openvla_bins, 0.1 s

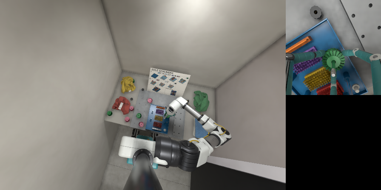R 257 211 1194, 0 40 92, 29 88 -38, 47, tips 0 -28 199, 25 16 199, -27 17 199. Base. Camera 2031, 0 -40 -92

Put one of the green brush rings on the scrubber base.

128 128 128 128 128 128 70 128 128 128 128 128 128 127 129 128 128 128 128
